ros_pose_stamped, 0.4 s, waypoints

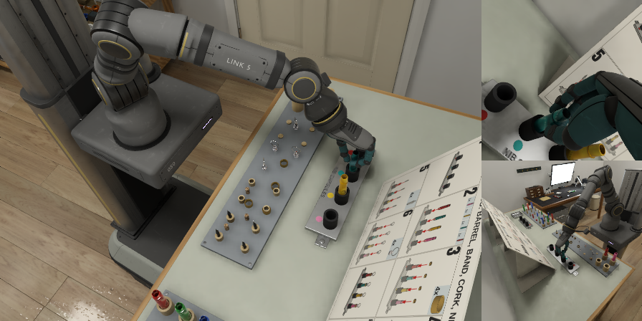R 584 85 924, 0 0 -100, 100 6 0, 7, tips 11 26 104, 20 52 105, 4 39 102. Base. Camera 731 -416 1636, -39 45 -80, 84 53 -12
pose: {position: {x: 0.5840, y: 0.0854, z: 0.9243}, orientation: {x: 0.684, y: 0.730, z: -0.001, w: 0.001}}
gripper: {position: 0.0067}
thumb: {thumb_x: 0.0114, thumb_y: 0.0262, thumb_z: 0.1039}
index: {index_x: 0.0196, index_y: 0.0521, index_z: 0.1053}
middle: {middle_x: 0.0044, middle_y: 0.0389, middle_z: 0.1021}
base: {forward: 0.0000, left: 0.0000, turn_left: 0.000}

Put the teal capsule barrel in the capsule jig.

pose: {position: {x: 0.5829, y: 0.0891, z: 0.9557}, orientation: {x: 0.684, y: 0.730, z: -0.001, w: 0.002}}
gripper: {position: 0.0290}
thumb: {thumb_x: 0.0126, thumb_y: 0.0200, thumb_z: 0.1039}
index: {index_x: 0.0195, index_y: 0.0591, index_z: 0.1052}
middle: {middle_x: 0.0060, middle_y: 0.0673, middle_z: 0.1040}
base: {forward: 0.0002, left: 0.0000, turn_left: 0.000}
